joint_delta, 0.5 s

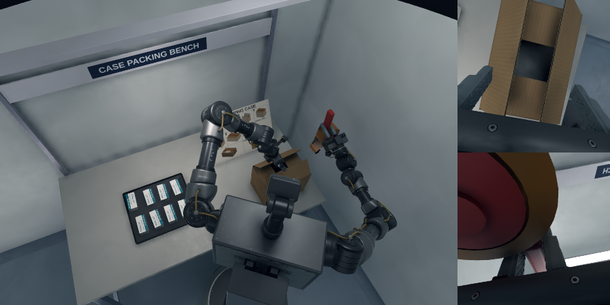R joints 50 35 -60 82 16 17 56, 728 -156 456, 66 66 37, -68 73 -9, 22. L joints 112 11 -125 108 -37 -7 -42, 547 24 318, 29 -31 -90, -73 -68 0, 104. Torso joints 854. Base. Camera -332 50 1649, 53 14 -83, 28 -96 2

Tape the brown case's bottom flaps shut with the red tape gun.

R477485493479519524483478 L434501507477495458466474 T501
